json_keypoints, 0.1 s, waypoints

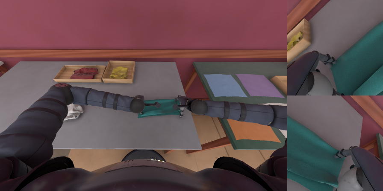R 441 -242 15, 0 0 -100, 100 2 0, 96, tips 16 -16 121, 24 103 125, 6 114 123, -10 40 66, -21 39 59. L 447 17 17, -1 0 -100, -100 0 1, 82, tips 15 -1 126, 24 -99 126, 7 -97 126, -10 -40 66, -21 -39 60. Base. Head 0 54. Camera 122 0 602, 58 0 -81, 0 -100 0
{"right": {"points": [441.7, -242.0, 134.6, 383.1, -243.3, 14.8, 499.1, -241.3, 14.3], "thumb": [15.9, -16.4, 120.8], "index": [23.9, 103.3, 124.8], "middle": [6.4, 113.5, 123.1], "ring": [-9.8, 40.2, 65.9], "little": [-21.0, 39.3, 59.4]}, "left": {"points": [448.3, 17.0, 137.1, 396.6, 17.3, 17.5, 498.3, 17.3, 16.8], "thumb": [15.4, -1.3, 126.3], "index": [23.9, -99.3, 126.0], "middle": [6.6, -96.7, 125.6], "ring": [-9.8, -40.3, 65.8], "little": [-21.2, -39.2, 59.6]}, "base": [0.0, 0.0, 0.000], "head": [0.001, 0.948]}

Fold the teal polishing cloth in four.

{"right": {"points": [441.4, -242.7, 133.1, 382.2, -244.1, 13.7, 498.1, -242.2, 12.5], "thumb": [15.1, -9.9, 124.0], "index": [23.8, 102.9, 124.7], "middle": [6.4, 113.9, 123.7], "little": [-21.6, 39.0, 59.6]}, "left": {"points": [444.2, 18.0, 133.4, 386.9, 18.5, 13.0, 502.9, 18.5, 13.7], "thumb": [15.3, 13.3, 122.8], "index": [23.9, -104.8, 124.6], "middle": [6.6, -105.5, 124.7], "ring": [-9.9, -39.4, 64.9], "little": [-20.7, -39.3, 59.3]}, "base": [0.6, 0.0, 0.000]}
